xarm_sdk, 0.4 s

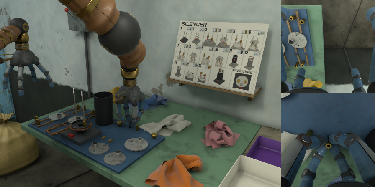R 711 -113 41, 0 0 -100, 50 87 0, 12, tips 0 -14 179, 15 0 180, 0 17 179, -16 0 179. L 510 379 172, 0 0 -100, -71 71 0, 195, tips 0 110 179, 110 0 179, 0 -110 179, -110 0 179. Base. Camera -64 -776 540, 74 58 -33, 61 -79 0
right.set_servo_cartesian([710.7, -113.5, 40.8, -179.9, 0.1, 150.0])
right.set_gripper_position(52)
right.move_thumb(0.0, -14.2, 179.5)
right.move_index(15.2, 0.4, 179.6)
right.move_middle(-0.2, 17.4, 179.0)
right.move_ring(-16.1, 0.1, 179.3)
left.set_servo_cartesian([510.3, 379.4, 171.7, -179.9, -0.1, -135.0])
left.set_gripper_position(850)
left.move_thumb(0.0, 109.7, 178.8)
left.move_index(109.8, 0.0, 178.8)
left.move_middle(0.0, -109.8, 178.8)
left.move_ring(-109.8, 0.0, 178.8)
base.move(0.0, 0.0, 0.0)

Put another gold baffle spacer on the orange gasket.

right.set_servo_cartesian([709.3, -112.7, 65.8, -180.0, 0.1, 150.0])
right.set_gripper_position(0)
right.move_thumb(0.0, -8.2, 175.4)
right.move_index(5.2, 0.4, 173.3)
right.move_middle(-0.3, 7.2, 173.7)
right.move_ring(-7.3, 0.0, 173.7)
left.set_servo_cartesian([510.5, 379.3, 171.6, -179.9, -0.1, -135.0])
